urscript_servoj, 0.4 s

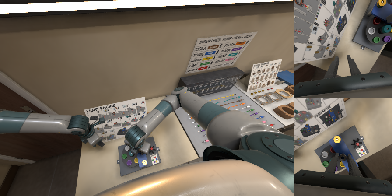R joints 59 15 -105 133 -127 95 -19, 282 -15 134, 0 0 -100, -65 -76 0, 36. L joints 86 43 -126 132 -120 64 -141, 398 213 148, 0 -1 -100, -85 -53 0, 35. Torso joints 943. Base. Camera 130 -21 814, 62 -18 -76, -28 -96 0
servoj([1.0348, 0.2604, -1.8363, 2.3275, -2.2238, 1.6540, -0.3299]) # right
rq_move(183) # right
servoj([1.5036, 0.7507, -2.1927, 2.3043, -2.1003, 1.1255, -2.4612]) # left
rq_move(185) # left
set_torso([0.943])
set_base([0.000, 0.000, 0.0000])

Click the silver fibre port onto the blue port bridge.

servoj([1.1181, 0.2438, -1.7367, 2.3953, -2.0759, 1.7126, -0.2879]) # right
set_base([0.000, 0.000, 0.0003])
